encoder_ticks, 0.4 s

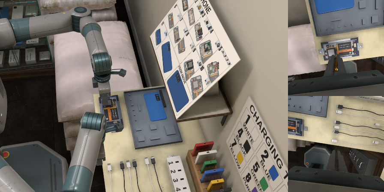R joints 92 58 -83 128 -85 96 -110, 472 -285 112, 0 0 -100, 0 -100 0, 8. L joints 82 21 -81 108 85 -98 85, 538 33 59, 0 1 -100, -2 -100 -1, 10. Torso joints 630. Base. Camera 473 -846 1219, 17 59 -79, 98 -21 5
3091,2713,1098,3503,1085,3136,794,8,2985,2287,1126,3280,3011,929,3018,10,630,0,0,2048

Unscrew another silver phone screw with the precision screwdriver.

3091,2713,1098,3503,1085,3136,794,9,2964,2288,1152,3284,2999,912,3695,0,630,0,0,2048
